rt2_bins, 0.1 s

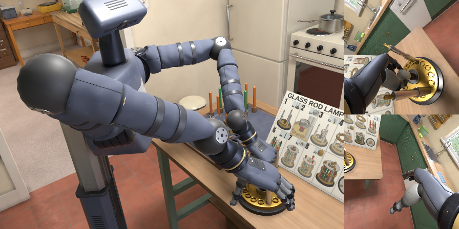R 414 -372 340, 0 0 -100, 100 0 0, 96, tips 15 -12 123, 21 106 124, 4 106 125, -13 107 122, -28 104 102. L 506 -21 110, 11 11 -99, -70 72 0, 15, tips 15 -26 123, 15 -67 125, 6 -45 63, -10 -43 56, -22 -42 51. Base. Camera 287 -917 892, -8 87 -49, 99 3 -11

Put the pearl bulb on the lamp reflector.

0 128 128 128 128 128 128 0 128 128 128 128 128 128 128 128 128 128 128 128 128 128 128 128 128 128 128 128 118 254 128 128 128 128 128 128 128 128 128 128 128 128 128 128 128 128 128 128
